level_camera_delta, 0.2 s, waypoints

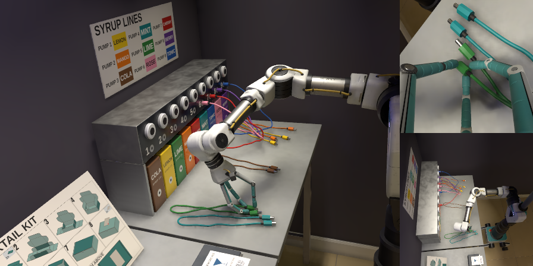R 87 787 1101, 46 89 -3, -88 46 5, 21, tips 0 -23 200, 13 5 198, -11 6 199. Base. Camera 1681, -4 41 91, 99 10 0

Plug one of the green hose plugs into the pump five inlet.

R503493500500500499479t500516495i482493494m517491492 B500500500
